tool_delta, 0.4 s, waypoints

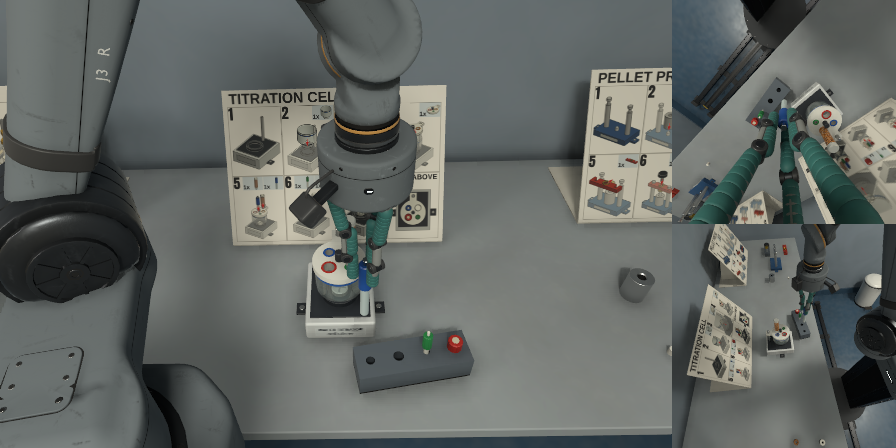R 24 466 410, 1 100 0, -100 1 0, 16. Base. Camera 702, -2 69 73, 100 3 0

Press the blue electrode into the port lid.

R418542469500500500491 B500500500
